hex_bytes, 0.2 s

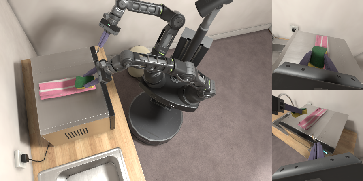R -111 951 773, -42 72 -55, -85 -11 51, 2. L -163 930 515, -77 62 -15, -21 -3 98, 48. Camera 1322, 9 89 45, 99 -10 0

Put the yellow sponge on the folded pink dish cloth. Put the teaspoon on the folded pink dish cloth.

8F381D8367E7806854FFF7739738FA9077F577695A
